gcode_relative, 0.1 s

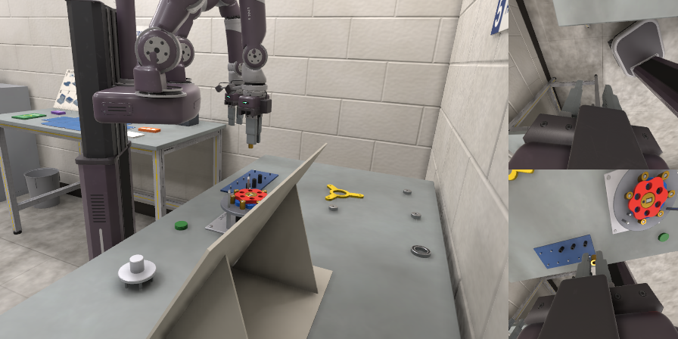R 310 -177 189, 2 2 -100, -55 -83 -3, 13. L 288 325 145, -1 0 -100, -70 -72 1, 40. Base. Camera 202 -1127 409, 11 94 -31, 99 -10 4

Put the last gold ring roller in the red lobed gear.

T1 G91 G1 X-1.5 Y-23.9 Z2.2 A0.0 B0.0 C-2.5 S0.0
